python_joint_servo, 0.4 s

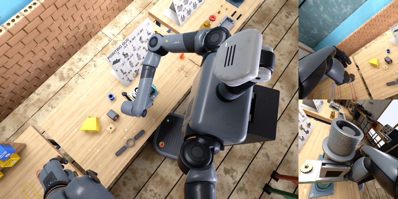R joints 56 20 -94 93 79 -100 -126, 348 -52 184, 11 -14 -98, -78 -63 1, 16, tips 17 31 123, 25 63 124, 6 64 124, -13 40 59. L joints 83 124 -66 127 115 -59 6, 472 368 659, 0 0 -100, -94 34 0, 32, tips 17 -23 124, 26 -71 125, 6 -71 124, -13 -40 66. Torso joints 879. Base. Camera 229 252 1302, 8 -28 -96, -96 -28 0
right.servo_j([0.983, 0.346, -1.639, 1.615, 1.383, -1.747, -2.192])
right.gripper.move(0.016)
right.move_thumb(0.017, 0.031, 0.123)
right.move_index(0.025, 0.063, 0.124)
right.move_middle(0.006, 0.064, 0.124)
right.move_ring(-0.013, 0.040, 0.059)
left.servo_j([1.453, 2.162, -1.148, 2.225, 2.005, -1.026, 0.106])
left.gripper.move(0.032)
left.move_thumb(0.017, -0.023, 0.124)
left.move_index(0.026, -0.071, 0.125)
left.move_middle(0.006, -0.071, 0.124)
left.move_ring(-0.013, -0.040, 0.066)
torso.move(0.879)
base.move(0.000, 0.000, 0.000)

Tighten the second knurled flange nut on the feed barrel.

right.servo_j([1.081, 0.328, -1.854, 1.773, 1.161, -1.749, -2.504])
right.gripper.move(0.022)
right.move_thumb(0.017, 0.028, 0.124)
right.move_index(0.025, 0.067, 0.124)
right.move_middle(0.006, 0.068, 0.124)
right.move_ring(-0.013, 0.040, 0.060)
left.servo_j([1.453, 2.161, -1.147, 2.226, 2.003, -1.027, 0.108])
left.gripper.move(0.031)
left.move_index(0.026, -0.072, 0.125)
